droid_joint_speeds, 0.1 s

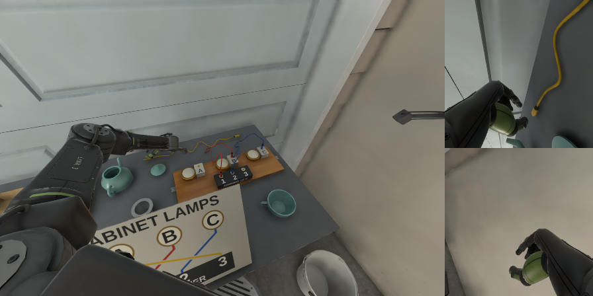R joints 111 59 -105 93 -131 98 -135, 520 -483 345, -24 -53 -81, 87 -48 5, 14, tips 15 26 124, 16 67 126, 6 43 74, -10 40 67, -21 39 60. L joints 77 44 -121 63 37 -77 72, 505 554 43, -40 63 -67, -79 -60 -9, 11, tips 15 -29 125, 16 -66 126, 6 -43 75, -10 -40 66, -21 -39 59. Torso joints 473. Base. Head 17 46. Camera 101 24 643, 66 21 -72, 29 -96 0

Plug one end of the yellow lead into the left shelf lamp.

[0.00, 0.00, 0.00, 0.00, 0.00, 0.00, 0.00, 0.85, 0.000, 0.000, 0.000, 0.000, 0.000, 0.000, 0.000, 0.000, 0.000, 0.000, 0.000, 0.000, 0.000, 0.000, 0.000, -0.14, -0.09, 0.02, -0.17, -0.01, 0.09, 0.04, 0.88, 0.000, 0.000, 0.000, 0.000, 0.000, 0.000, 0.000, 0.000, 0.000, 0.000, 0.000, 0.000, 0.000, 0.000, 0.000, 0.000, 0.000, 0.000, 0.00, 0.00, 0.00]
